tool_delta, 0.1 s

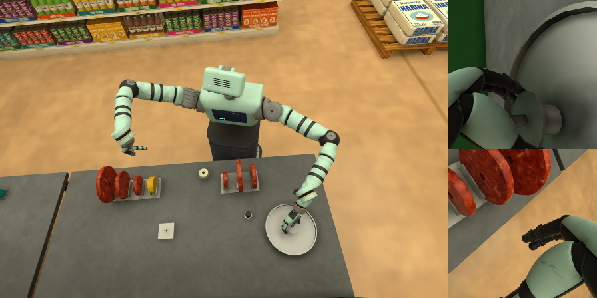R -491 985 594, 37 88 29, -92 39 -1, 81, tips 13 -10 103, 18 89 104, 3 89 105. L 251 1200 267, 23 91 -35, 85 -1 52, 69, tips 13 2 104, 20 -80 105, 5 -80 106. Base. Camera 2051, -6 86 51, 100 6 0

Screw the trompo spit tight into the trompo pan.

R501500500t500500500 L500499500482500460501m500500500 B500500500
